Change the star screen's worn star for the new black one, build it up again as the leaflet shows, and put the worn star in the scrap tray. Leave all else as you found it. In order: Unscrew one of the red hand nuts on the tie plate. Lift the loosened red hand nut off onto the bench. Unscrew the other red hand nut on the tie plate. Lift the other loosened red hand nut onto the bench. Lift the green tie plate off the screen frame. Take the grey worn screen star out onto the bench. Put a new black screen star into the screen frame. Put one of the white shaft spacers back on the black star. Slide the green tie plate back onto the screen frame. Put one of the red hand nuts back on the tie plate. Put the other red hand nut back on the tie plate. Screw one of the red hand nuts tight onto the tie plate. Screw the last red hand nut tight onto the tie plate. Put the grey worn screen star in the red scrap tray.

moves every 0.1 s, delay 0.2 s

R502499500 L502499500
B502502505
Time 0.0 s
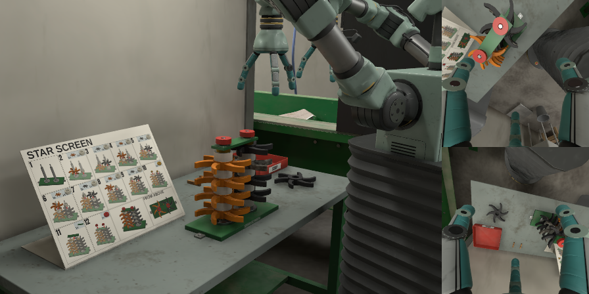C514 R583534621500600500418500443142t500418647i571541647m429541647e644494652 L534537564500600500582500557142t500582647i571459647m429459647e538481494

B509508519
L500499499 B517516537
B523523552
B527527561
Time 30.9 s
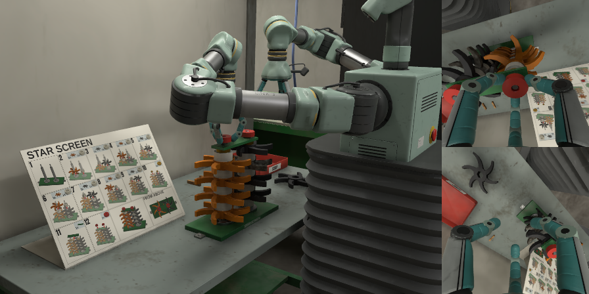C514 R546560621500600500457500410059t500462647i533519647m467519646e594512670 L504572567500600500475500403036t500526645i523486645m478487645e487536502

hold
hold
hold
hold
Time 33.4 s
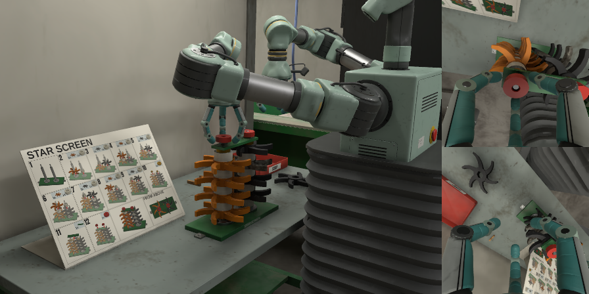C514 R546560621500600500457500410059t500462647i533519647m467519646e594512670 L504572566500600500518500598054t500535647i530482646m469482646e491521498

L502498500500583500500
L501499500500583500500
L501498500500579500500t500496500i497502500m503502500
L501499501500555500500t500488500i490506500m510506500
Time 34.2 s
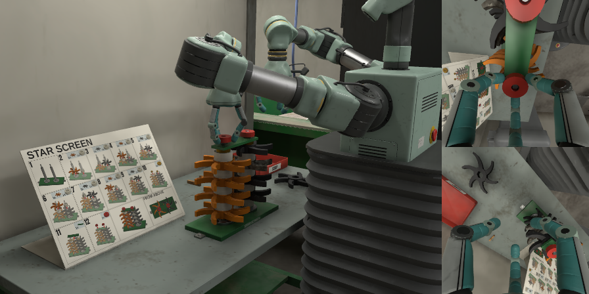C514 R546560621500600500457500410059t500462647i533519647m467519646e594512670 L504572566500600500600500494040t500527647i525486647m476486647e492516497

L501499500500421500500t500482492i479511489m520512489
L501499500500418500500t500476489i472515484m526516485
L501498500500417500500i473514485
L501498500500417501500
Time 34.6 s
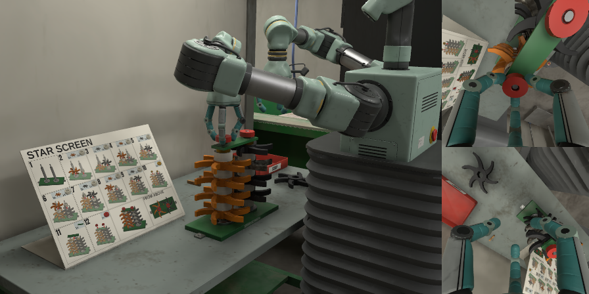C514 R546560621500600500457500410059t500462647i533519647m467519646e594512670 L504572566500600500586500551037t500526647i524487646m477487646e491518498

L501498499500416501500
L501498499500416501500
L501498499500416500500
L501498499500417500500
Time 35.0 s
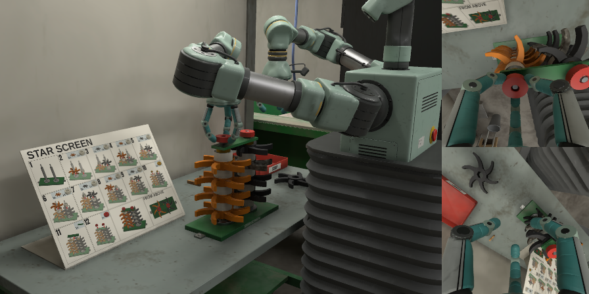C514 R546560621500600500457500410059t500462647i533519647m467519646e594512670 L504572567500600500503500600036t500526646i523488646m477487646e490523498

L501498499500417500500
L502498499500417500500
L502498499500416500500
L502498499500416500500
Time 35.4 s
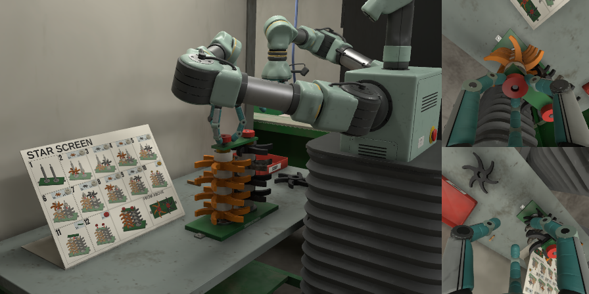C514 R546560621500600500457500410059t500462647i533519647m467519646e594512670 L504572567500600500432500573036t500525646i523487646m477487646e489525499

L502498499499417500500
L502498499499417500500
L502498499500417500500
L502498499500416500500
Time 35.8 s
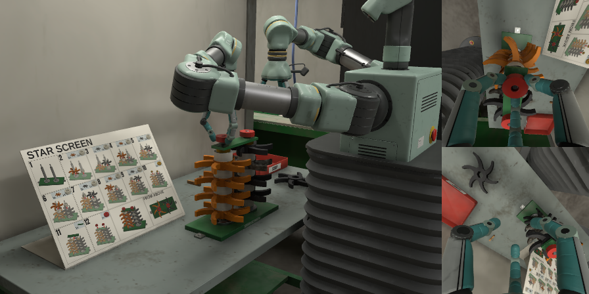C514 R546560621500600500457500410059t500462647i533519647m467519646e594512670 L504572567500600500400500492036t500525646i523487646m477487646e488530500

L502498499500417500500
L502498500500417500500
L502498500500421500500
L502498500500441500500
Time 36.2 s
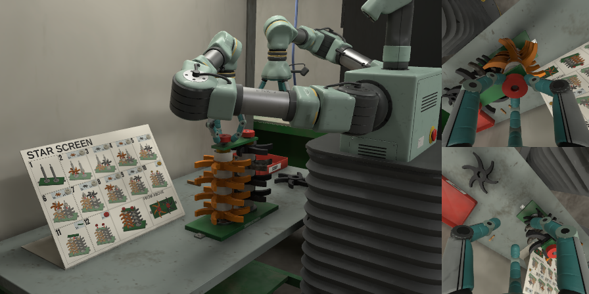C514 R546560621500600500457500410059t500462647i533519647m467519646e594512670 L504572567500600500444500417036t500525646i523487646m477487646e488534502

Lt500479490i473513485m525516485
L502498500500485500500
hold
hold
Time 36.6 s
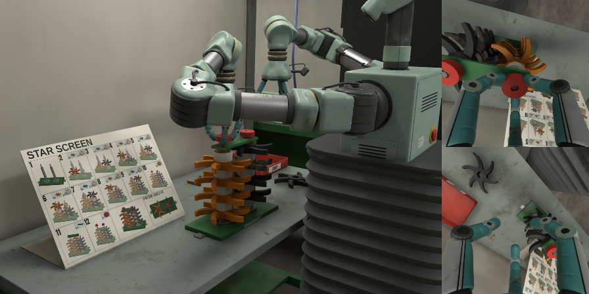C514 R546560621500600500457500410059t500462647i533519647m467519646e594512670 L504572566500600500511500401036t500525646i523487646m477487646e487538504

hold
L502498500500504500500t500484493i479510490m520512490
L502498500500511500500t500494498i492504497m507504497
L502498500500531500500t500501500i501500500m500499500
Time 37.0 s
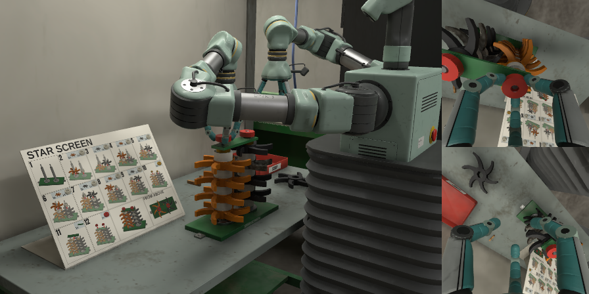C514 R546560621500600500457500410059t500462647i533519647m467519646e594512670 L504572566500600500515500401036t500525646i523487646m477487646e487538504

L501499500500553500500t500502500i502500500m499499500
L501499500500570500500t500503500i503499500m498498500
L502499500500579500500t500504500i504499500m498498500
L502498500500582500500t500508500i506497500m495496500
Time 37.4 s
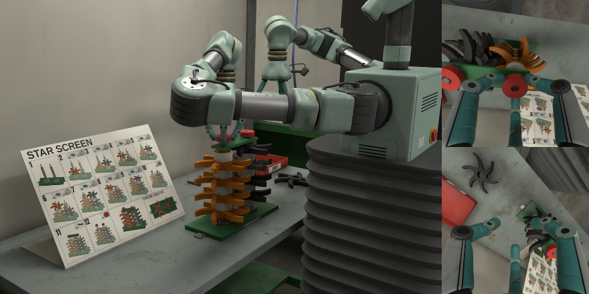C514 R546560621500600500457500410059t500462647i533519647m467519646e594512670 L504572566500600500490500401040t500527647i524485646m474486646e487537503

L502498500500578500500t500496500i497502500m503502500
L502498500500555500500t500495500i496502500m504502500
L502499500500524500500t500495500i491505500m509505500
L501499500500484500500i496502500m504502500
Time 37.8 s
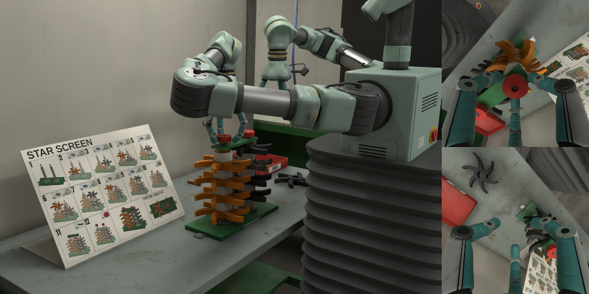C514 R546560621500600500457500410059t500462647i533519647m467519646e594512670 L504572566500600500418500443049t500532647i528484646m472483647e488531501

L502499500500452500500t500495498i496502498m504502498
L501499500500431500500t500487495i486508493m514508493
L501499500500421500500t500479491i477512487m523515487
L501498500500418500500t500483493i480510490m519513490
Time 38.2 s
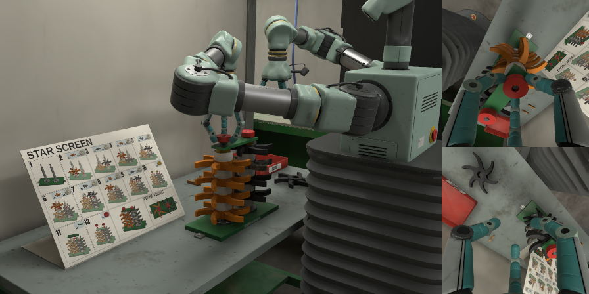C514 R546560621500600500457500410059t500462647i533519647m467519646e594512670 L504572566500600500416500446040t500528647i524487647m476485647e488531501

L502498500500421500500t500483493i479511490m520514490
L502496500500441500500t500481492i476513488m522515488
L501493500500467500500t500479491i474514486m525517486
L501487500500493500500
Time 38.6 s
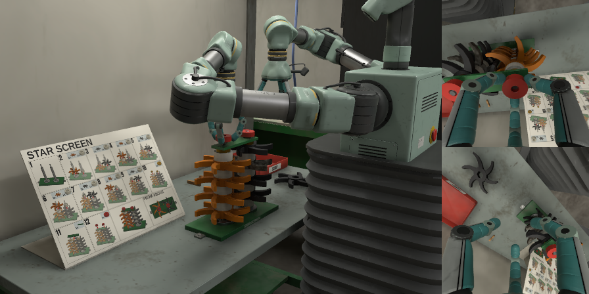C514 R546560621500600500457500410059t500462647i533519647m467519646e594512670 L504572566500600500495500400037t500525646i523487646m477486646e487537503

L501483500500510500500t500482492i477513488m522514488
L502480500500518500500t500486494i482510491m518512491
L502481500500520500500
L502486500500515501500
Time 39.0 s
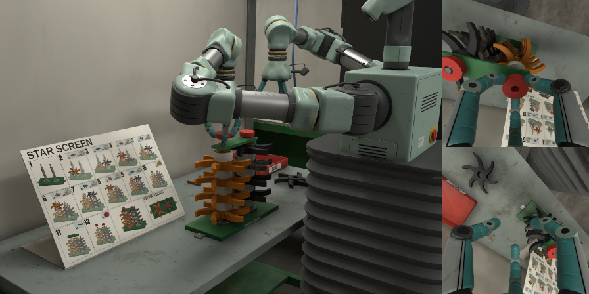C514 R546560621500600500457500410059t500462647i533519647m467519646e594512670 L504569566500600500509500400037t500525646i523486646m477486646e487535503

Lt500485494
Li482510492
hold
hold
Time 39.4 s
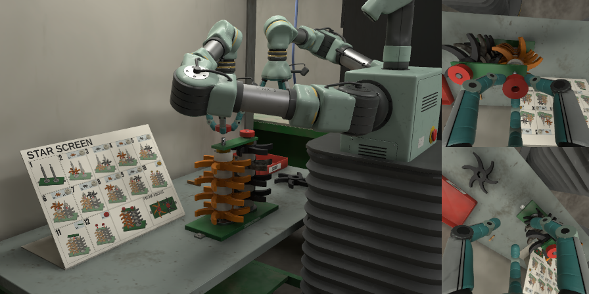C514 R546560621500600500457500410059t500462647i533519647m467519646e594512670 L504565566500600500491500400037t500526646i523487646m476487646e488531503

R494500490500502500500 L498497492500501500500
R486501479500505500500 L494496481
R476502465500509500500 L487497462500502500500
R469503455500512500500 L482501447500502500500
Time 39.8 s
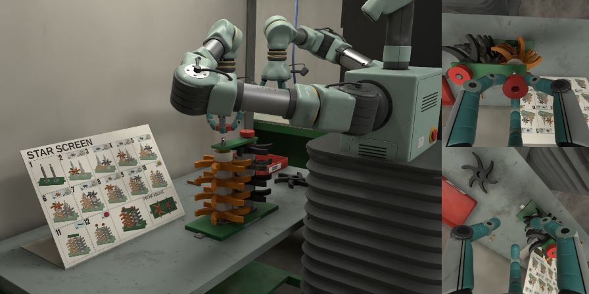C514 R545560620501600500456500410059t500462647i533519647m467519646e594512670 L503564566500600500490500401037t500526646i523487646m476487646e488531503

R465504449500514500500 L480512439500503500500
R463505447500514501500 L480524439500503500500
R464504449500514501500 L480536443499504500500
R466505453500513501500 L481543447499504500500
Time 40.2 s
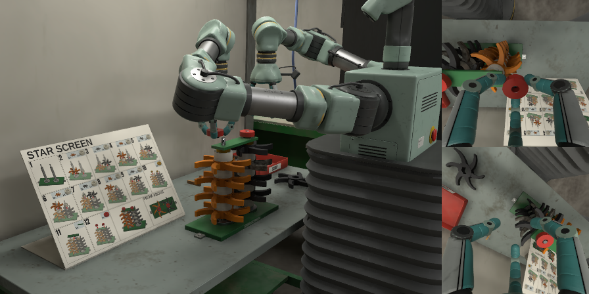C514 R533562604501600500443501418059t500462647i533519647m467519646e579512656 L496567548500600500487500401037t500526646i523487646m476487646e493533482

R473509463500511501500 L482550450
R481513474500508501500 L484554453500503500500t500484494i481511491m520512491
R490511485 L486559458500503500500t500482493i479513489m522513489
L488562464500504501500t500480491i476514487m525514487
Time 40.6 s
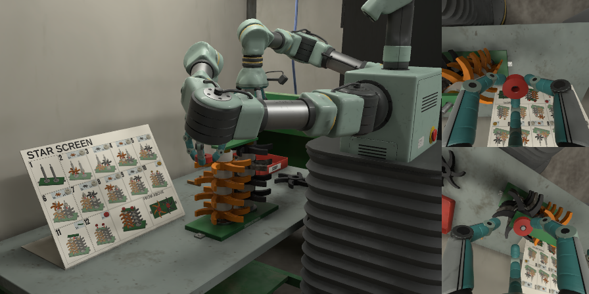C514 R524564592501600500434501425059t500462647i533519647m467519646e571513646 L490580533500600500484500401037t500526646i523487646m476487646e499539469

L492566472500504501500t500479490i475515486m526515485
L495569479500504501500
R502499500 L498571487t500479491
L500572493500503500500
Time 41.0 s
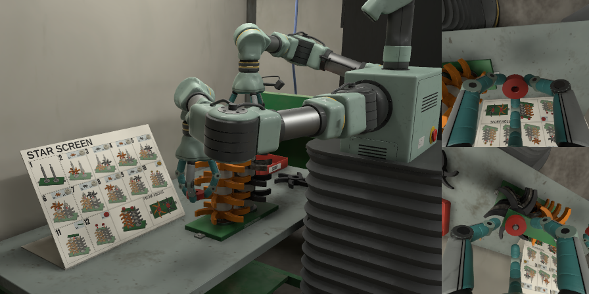C514 R522566590500600500432500427059t500462647i533519647m467519646e568516643 L486600522500600500480500402037t500525646i523487646m476486646e507545456

L501567497
L502560500
L502546500
L502533500t500484493i480511490m520512490
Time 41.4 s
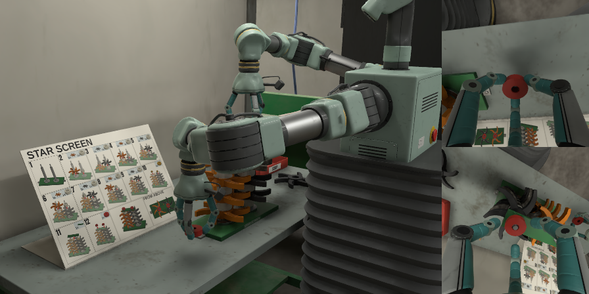C514 R522567590500600500432500427059t500462647i533519647m467519647e568516643 L485623520501600500477500403037t500525646i523487646m477486646e508549455

L502519500t500495498i493504497m507504497
L502509500500500501500t500501500i501500500m499500500
L501503500t500502500i502499500m498499500
Lt500503500i503498500m497498500
